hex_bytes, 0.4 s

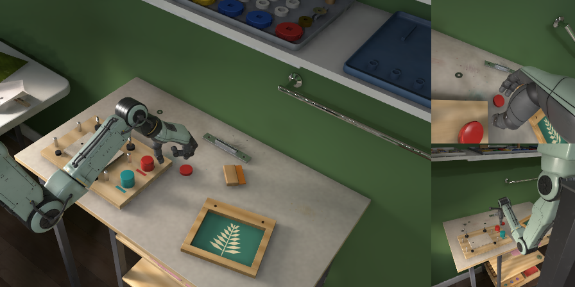R -77 1076 1064, 1 100 0, 92 -1 40, 59, tips 19 16 149, 31 94 150, 8 94 150, -13 48 78. Base. Camera 1148, 4 69 72, 100 -5 0

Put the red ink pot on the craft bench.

9184DA6C08008008007E68008008008008008008008008008007FF80D800800800
